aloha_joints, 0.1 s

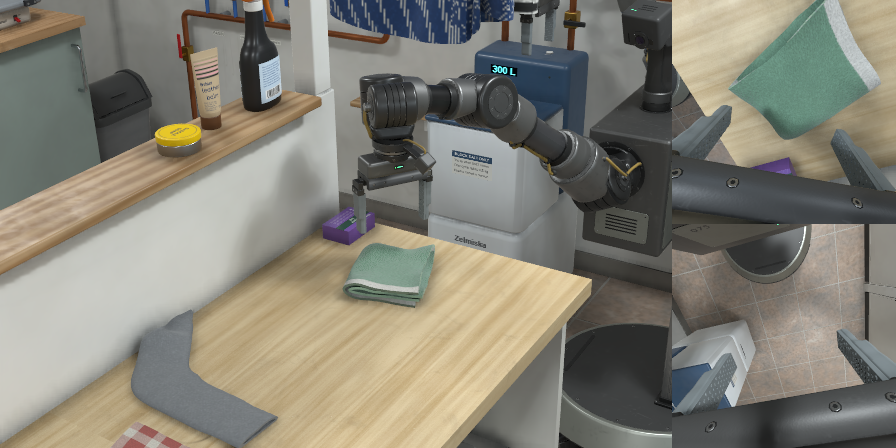R joints 159 -6 -121 67 66 107 -57, 312 51 207, 0 0 -100, 0 100 0, 110. L joints 152 39 114 39 -65 103 13, 245 783 97, 2 0 -100, 53 85 1, 109. Torso joints 368. Camera -604 2133 879, 52 -73 -44, -82 -57 -4
[2.659, 0.674, 1.996, 0.677, -1.134, 1.803, 0.223, 0.99, 2.771, -0.101, -2.109, 1.170, 1.154, 1.863, -0.991, 1.00, 0.368]

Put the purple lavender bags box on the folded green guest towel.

[2.656, 0.631, 2.057, 0.738, -1.247, 1.783, 0.322, 0.99, 2.773, -0.100, -2.113, 1.174, 1.160, 1.859, -0.988, 1.00, 0.369]
